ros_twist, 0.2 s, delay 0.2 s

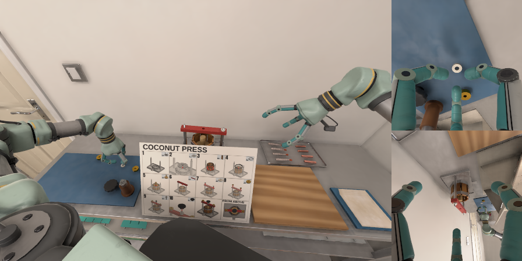R 629 -63 284, 0 56 -83, -86 42 28, 130, tips 0 -73 147, 63 36 147, -63 36 147. L 346 579 49, 0 0 -100, 93 37 0, 30, tips 0 23 132, 20 -12 132, -20 -12 132. Base. Head 26 40. Camera 103 39 635, 69 33 -65, 44 -90 0

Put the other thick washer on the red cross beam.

right_twist: {linear: {x: 0.000, y: 0.000, z: 0.000}, angular: {x: 0.00, y: 0.00, z: 0.00}}
right_gripper: {position: 0.129}
right_thumb: {thumb_x: 0.000, thumb_y: 0.000, thumb_z: 0.000}
right_index: {index_x: 0.000, index_y: 0.000, index_z: 0.000}
right_middle: {middle_x: 0.000, middle_y: 0.000, middle_z: 0.000}
left_twist: {linear: {x: 0.011, y: -0.007, z: 0.000}, angular: {x: 0.00, y: 0.00, z: 0.00}}
left_gripper: {position: 0.030}
left_thumb: {thumb_x: 0.000, thumb_y: 0.000, thumb_z: 0.000}
left_index: {index_x: 0.000, index_y: 0.000, index_z: 0.000}
left_middle: {middle_x: 0.000, middle_y: 0.000, middle_z: 0.000}
cmd_vel: {linear: {x: 0.000, y: 0.000}, angular: {z: 0.00}}
head: {pan: 0.00, tilt: 0.00}
